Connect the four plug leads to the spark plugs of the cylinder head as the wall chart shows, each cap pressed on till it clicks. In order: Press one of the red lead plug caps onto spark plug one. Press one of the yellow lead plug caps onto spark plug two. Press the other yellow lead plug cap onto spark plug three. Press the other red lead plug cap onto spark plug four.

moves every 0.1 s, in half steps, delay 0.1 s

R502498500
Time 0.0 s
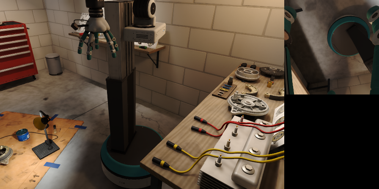C529 R451561466500600500529500596158t500410647i585472647m553573647r447573647l415472647e488438538

B499499500
B495495500
B490489500
B485483500
B481478500
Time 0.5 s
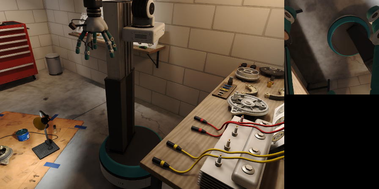C529 R446560463500600500529500596158t500410647i585472647m553573647r447573647l415472647e483438535

B478474500
B474471500
R500500500 B471468500
B469465500
B467463500
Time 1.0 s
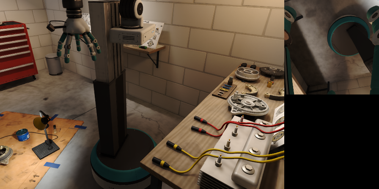C529 R427561451500600500529500596158t500410647i585472647m553573647r447573647l415472647e464438523

B466461501
B466461501
B466462500
B467463500
B469465500
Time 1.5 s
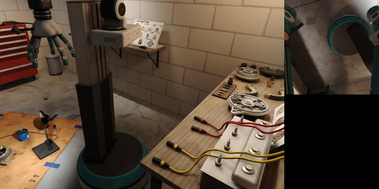C529 R405561437500600501529499596158t500410647i585472647m553573647r447573647l415472647e444438511

B472468500
B475472500
B479476500
B482480500
B486485500
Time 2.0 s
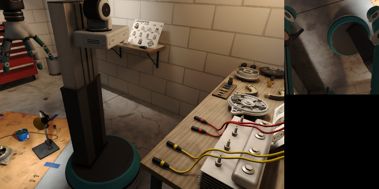C529 R386561425500600501529499596158t500410647i585472647m553573647r447573647l415472647e423438498

B491490500
hold
hold
hold
hold
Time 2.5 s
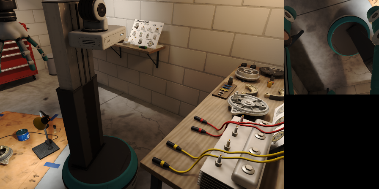C529 R384561424500600501529500596158t500410647i585472647m553573647r447573647l415472647e420438497

hold
hold
hold
hold
R521500505500480500500t500501500i499500500m499499500r501499500l501500500
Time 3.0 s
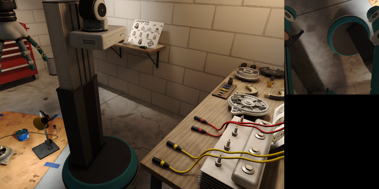C529 R383561423500600501529500596158t500410647i585472647m553573647r447573647l415472647e420438496

R545502508500458500500t500504500i496501500m497496500r503496500l504501500
R575504513500436500500t500508500i493503500m495494500r505494500l507503500
R596506518500420500500t500510500i491503500m494492500r506492500l509503500
R606508521500412500500t500510500i490503500m494492500r506492500l510503500
R606510521500410500500t500508500i490503500m494492500r506492500l510503500
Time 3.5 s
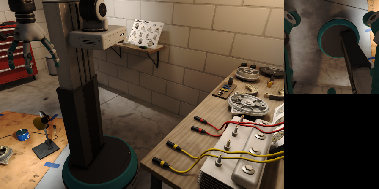C529 R404562427499600501466499594141t500421647i575476647m546564647r454564647l425476647e427435502

R602512520500412498500t500506500i490503500m494491500r506491500l510503500
R600514519500412498500t500505500i490504500m494491500r506491500l510504500
R601516515500410498500t500506500i490504500m494491500r506491500l510504500
R602516513500410498500t500507500i490503500m494491500r506491500l510503500
R604518512500412498500t500508500i489503500m493491500r507491500l511503500
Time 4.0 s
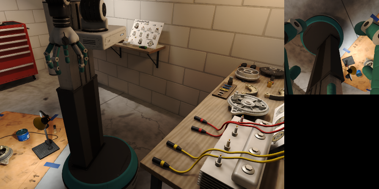C529 R429566432498600500410499543117t500430647i562480647m538552647r462552647l438480647e432434505

R606518512500412498500t500508500i489503500m493491500r507491500l511503500
R606518514500410498500t500508500i489504500m493491500r507491500l511504500
R602518513500410498500t500509500i489504500m493491500r507491500l511504500
R602518513501410496500t500508500i489504500m493490500r507490500l511504500
R602518511501410496500t500509500i494502500m497495500r503495500l506502500
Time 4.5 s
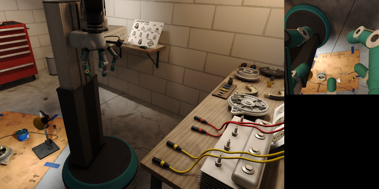C529 R457571435498600500408498460087t500443647i546485647m528539647r472539647l454485647e439435503

R604520512500412498500t500510500i494502500m497495500r503495500l506502500
R604524512500412498500t500511500i496501500m498497500r502497500l504501500
R602526511500410498500i498500499m499499499r501499499l502500499
R598528511500410498500t500508498i486504496m491489496r508489496l513504496
R598528512500410498500t500502500i499500500m499499500r501499500l501500500
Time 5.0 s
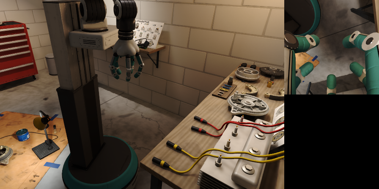C529 R488579438499600499479499402065t500458647i537488646m523532646r477532646l463488646e453439495

R598528512500410498500t500504500i497501500m498498500r502498500l503501500
R600528513500410498500t500501501i505499502m503504502r497504502l495499502
R600530511500412498500t500501500
R599532509500412498500
R597534508500410498500m501501500r499501500
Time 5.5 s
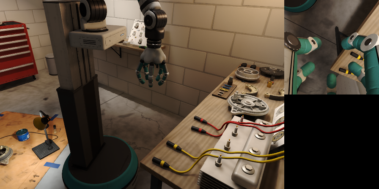C529 R517587441500600500561500420063t500460647i537488647m523532647r477532647l462488647e469448488

R594538510500410498500
R592542509500412498500
R588546508500412498500
R586548510500410498500
R584554509500410498500
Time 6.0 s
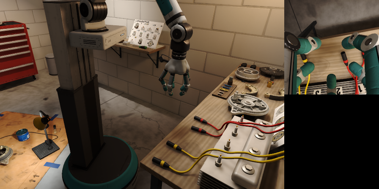C529 R543600444500600500600500494064t500460647i537488647m523532647r476532647l462488647e487462484

R582560509500410498500
R576568507500410498500
R568572506499416498500
R554578504499436498500
R538576503500458498500
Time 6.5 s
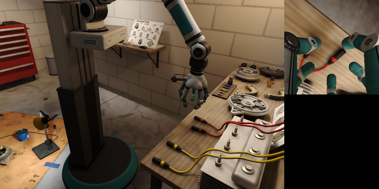C529 R564619446499600501575500567064t500460647i537488647m523532647r476532647l462488647e503483482

R522560503500480498500
R508540502
R500518500499500498500
hold
hold
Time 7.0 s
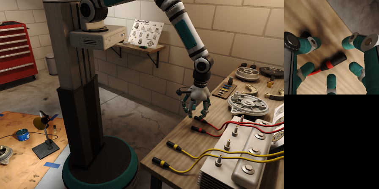C529 R567630446500600500568500573064t500460647i537488647m523532647r476532647l462488647e506492481

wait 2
R496498499
hold
R496496501
hold
R498498500
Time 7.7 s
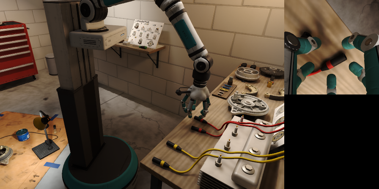C529 R566629446500600500568500573064t500460647i537488647m523532647r476532647l462488647e506491481

hold
R504500499
R513504497
R528510496
R543516492
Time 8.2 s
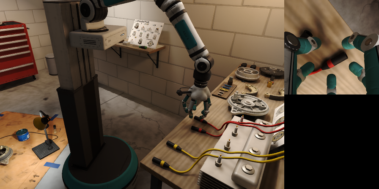C529 R569630446500600500568500573064t500460647i537488647m523532647r476532647l462488647e507495481

R545522490
R538526495
R523526497
R508528500
R502524500
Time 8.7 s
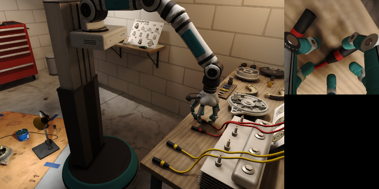C529 R579636444499600501568500573064t500460647i537488647m523532647r476532647l462488647e510507481

R500518500
R498510500
hold
hold
hold
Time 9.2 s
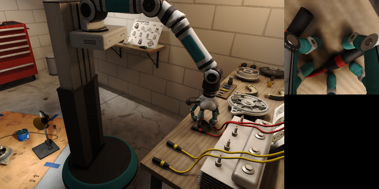C529 R579641444500600500568500573064t500460647i537488647m523532647r476532647l462488647e511511481

Rt500504500i496501500m498497500r502497500l504501500
Rt500505500i494502500m497496500r503496500l506501500
Rt500505500m497496500r503496500
Rt500505500i494502500m497496500r503496500l506502500
Rt500505500i494502500m497496500r503496500l506502500
Rt500505500i494502500m497496500r503496500l506502500
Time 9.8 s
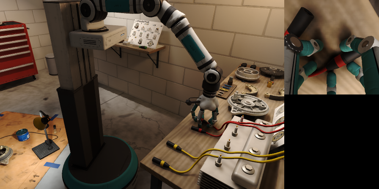C529 R579641444500600500568500573053t500466647i532490647m520528647r479528647l468489647e511511481

Rt500505500i494502500m497496500r503496500l506502500
Rt500505500i494502500m497495500r503496500l506502500
Rt500505500i494502500m497495500r503496500l506502500
Rt500505500i494502499m500500499r503496500l506502499
Rt500505500i493503499r503496500l506502499
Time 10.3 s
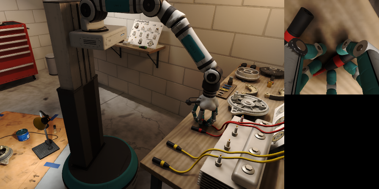C529 R579641444500600500568500573038t500474647i524491648m516523647r484522647l477492647e511511481

Rt500505500i493503499r504496500l506502500
Rt500505500i494503499r501499499
Rt500505500i494503499r500500499l505502500
Rt500505500i494503499m501500500l506502499
Rt500505500i494503499l506502499
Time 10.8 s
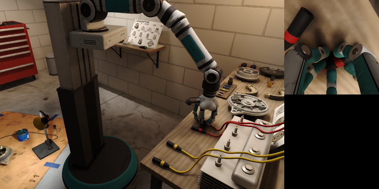C529 R579641444500600500568500573034t500481647i518493648m517525646r485520647l484494647e511511481

Rt500505500i494504499l505502500
Rt500505500i494504499l505502500
Rt500505500i494504499l505502500
Rt500506500i493504499r500499500l507503501
Rt500506499i491504500
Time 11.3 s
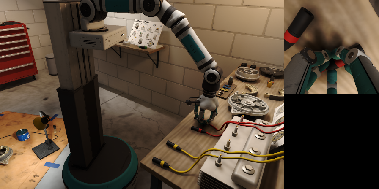C529 R579641444500600500568500573031t500488648i512495649m518526647r485522647l489496648e511511481

Rt500507499i491504500l502501498
Rt500510494i485506491m494490496r506490495l515505490
Rt500520486i472510476m485478487r515478485l530509477
Rt500528477i461513459m478467476r522467473l541512463
Rt500529475i459514456m477465472r523465469l543512458
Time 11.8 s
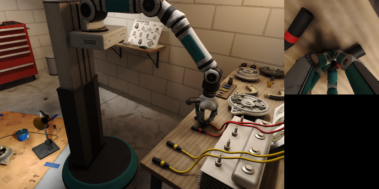C529 R579641444500600500568500573025t500493646i509497649m515525646r487522646l492499648e511511481

Rt500527477i460513458
Rm480467474
R498488500t500525479
R498472500499500498500
R500450500496498493500
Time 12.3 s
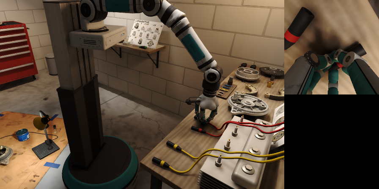C529 R579639444501600500568500573022t500495645i509497648m513524645r489521646l493499648e511508481

R500424498491496486500
R499406496487496476500
R500404492484496472500
R503412488483494469500
R506420483481494469500
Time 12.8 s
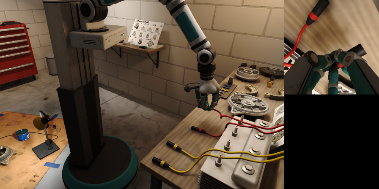C529 R580618442520597489565495576021t500495645i509497648m513524645r489521646l493499648e505487484

R506430481479496468500i462509461m487475480r514475478l541505462
R508438481479496468500t500522482i462507463m489480484l540504463
R511446478479496468500t500493504i499495501m509508507r492504505l501494503
R512452474479496468500t500497504i496496503m507505507r494502505l502494503
R513458472478498470500m506504506r495501504
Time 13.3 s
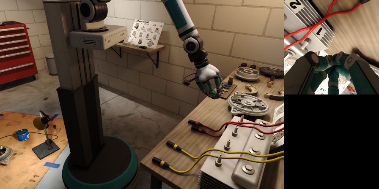C529 R585599436551581471559492580013t500493646i510500649m510516643r491515644l492502650e496469487

R514462468476500470500t500503501m502500503r499498502
R516472467476502470500m499497501r502497501
R518478467476502470500m498496500r502496500
R520484468476502470500m497496500r503495500
R520490468474502469500m497496500r503495499
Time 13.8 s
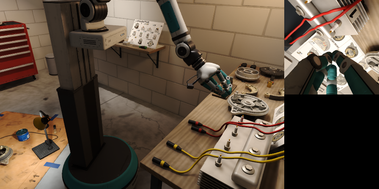C529 R590590426570555455558493581012t500493648i510499651m511514647r490514647l491500651e497472485

R522498468474504469500m497496500r504494499
R524502469474504469500m497496500r504494499
R523506471474504471500m497495500r504493499
R523512472474504471500m497495499r504492499
R524518475474504471500m496494499r505491500
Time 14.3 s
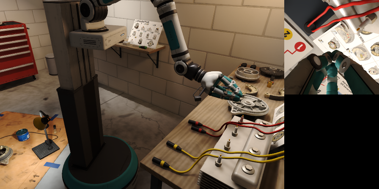C529 R597591418579525444559497581007t500492649i510498652m508511648r493511649l491499651e503485481

R522522476475504474500m495493500
R519520482480504479500m495493501
R513514489485502484500t500510495i484505493m491488495r509486492l516503493
R508508494492500490500t500517489i472509484m487482483r516476483l527507484
Rt500523484i463512475m482476474r521469475l536510476
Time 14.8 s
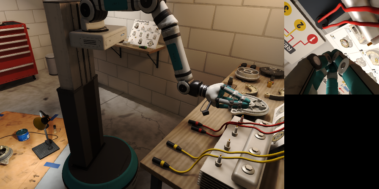C529 R603595412579498439561500579002t500493648i509497651m506507650r495509651l491498651e509509477

Rt500523484i463512474m482476474r521469474l537510475
Rt500527480i457513466m479471468r525463465l543512466
Rt500529478i455513461m478468465r527461461l546512461
hold
Rt500528478i455513462l545512462
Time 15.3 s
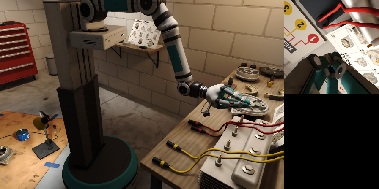C529 R603595412579498439561500579000t500495647i507499651m505508648r496508651l493500650e509509477

Ri455513462m478469466
Ri455513461
Rt500528478i454514460m477469465r526460460l546512461
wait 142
R490494506503500505500t500526479i456513463m479470467r525462462l544511463
R482490514506500510500t500509490i474507480m489484482r513478480l525506481
R473486518510498519500t500483499i502498493m508510497r496502493l498497494
R469486519516496526500t500468500i529490496m516523500r484519496l471489497
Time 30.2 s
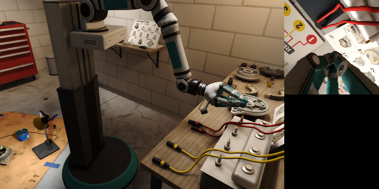C529 R600594415580508440560501580003t500491645i508497650m507508645r496508649l492498650e507501478

R466488521520496529500t500469503i529491499m517524502r481523500l470490498
R465492525519496531500t500478501i527491500r483522501l473492499
R463494526519496531500
R461496526519496531500l494498499
R460500523519496531500
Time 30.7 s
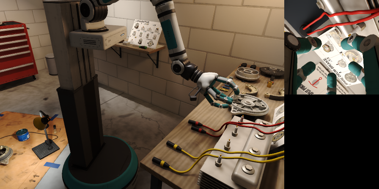C529 R590594422575540447557503582063t500460646i537488647m523532647r477532647l463488646e500480482

R458504523517496531500
R458508523517496531500
R460512523519496533500
R462514524519494533500
R462520524519494531500
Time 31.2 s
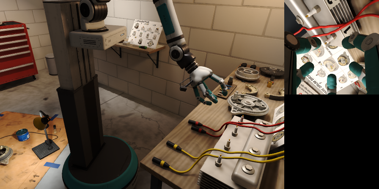C529 R579598429560569460552505585064t500460646i538487647m524532647r477533647l462488646e494469484

R462524522517496531500
R464528522517496531500
R466532521519498531500
R469536517519498531500
R472540516519498531500
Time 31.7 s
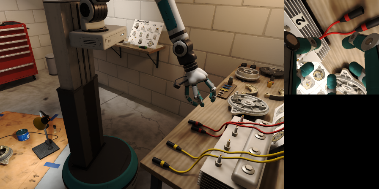C529 R569607435538589475548504588064t500460646i538487647m524532647r477533647l462488646e494469484

R472544514519500531500
R477548509519500531500
R482554508519498531500
R487560505520498529500
R491562504518498527500
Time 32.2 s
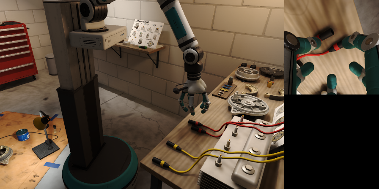C529 R563622438510599494546501589064t500460646i538487647m524532647r477533647l462488646e500483479

R493552503512500519500
R495538503508500510500
R496518501
hold
R498498500
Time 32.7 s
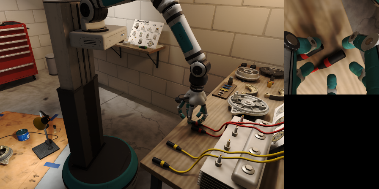C529 R562631439500600501545499589064t500460646i538487647m524532647r477533647l462488646e504493477

hold
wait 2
Rt500511503
R498498501t500510504
Rt500510503
Rt500515500
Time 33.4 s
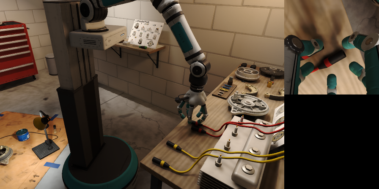C529 R562631439500600501545499589058t500468650i538487647m524532647r477533647l462488646e504493477

Rt500518497
hold
hold
Rt500503499
hold
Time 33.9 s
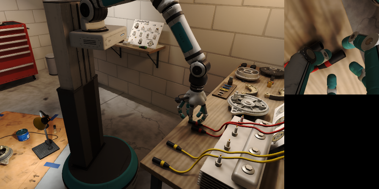C529 R562631439500600501545499589046t500487647i538487647m524532647r477533647l462488646e504493477

hold
R508504500
R519510498
R531520499
R539526499
R531528499
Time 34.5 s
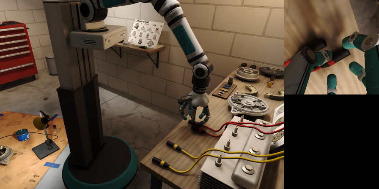C529 R566634439500600501545499589045t500488647i538487647m524532647r477533647l462488646e506498477

R517526498
R507520497
R500514500
hold
hold
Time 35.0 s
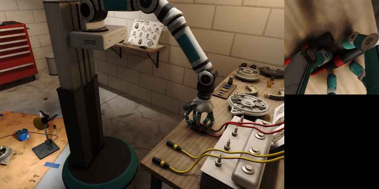C529 R571641438500600501545499589045t500488647i538487647m524532647r477533647l462488646e508507477

hold
Rt500504500i497501500m497497500r502496500l503501500
Rt500505500i495502500m496496500r503495500l504501500
Rt500505500m496496500l504501500
Rt500505500i495502500m497495500r503495500l504501500
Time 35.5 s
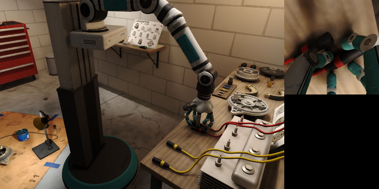C529 R571641438500600501545499589038t500492647i535489647m521529647r479529647l464488646e508507477

Ri495502500m497495500r503495500l504501500
Ri495502500m497495500r503495500l504501500
Rt500501499i495502500m499499499r504495499l504501500
Ri495501500r504496500l504502500
Ri495501500m500500499r504496500l504502500
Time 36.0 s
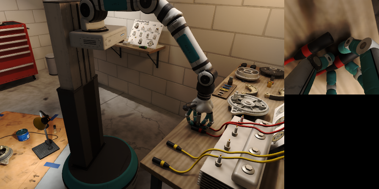C529 R571641438500600501545499589029t500494647i528491647m519526647r483523647l470490646e508507477

Ri495501500r501500500l504502500
Ri495502500r500500499l504501500
Ri495502500l504501500
Ri495502500l505501500
Ri495502500
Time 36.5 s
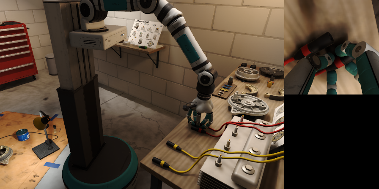C529 R571641438500600501545499589029t500494647i521493647m519526647r483523647l476492647e508507477

Ri494502500l505501500
Ri494502500l505502500
Ri494502499
Ri493503499l505502500
Ri493503499l505502500
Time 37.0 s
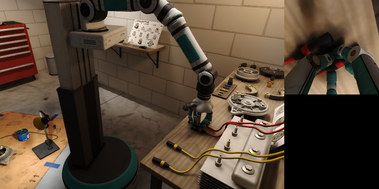C529 R571641438500600501545499589029t500494647i515494648m519527647r483523647l482494647e508507477

Ri493503499l505502500
Ri492504499l505502500
Ri490504500l506502500
Rl506502500
Rl507502499
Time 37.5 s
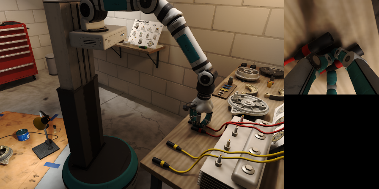C529 R571641438500600501545499589029t500494647i511495652m519527647r483524647l487496648e508507477

Rl509503501
R498502501t500506497i484506492m496493497r505493497l515504496
Rt500517488i467512477m486479488r515480487l527508478
Rt500527478i454516459m478468476r522469475l539511459
Rt500529476i451517453m477467473r523467471l541512454
